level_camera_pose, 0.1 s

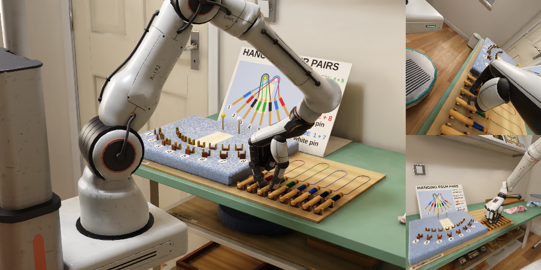R 166 675 1561, 0 100 -1, -76 1 65, 2, tips 21 50 176, 22 84 178, 9 62 105, -14 57 94, -31 55 85. Camera 713, 0 33 94, 100 0 0
R542669640500600499424501565002t500500500i500500500m500500500r500500500l500500500

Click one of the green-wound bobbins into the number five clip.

R542670640500600499424500564007t499495501
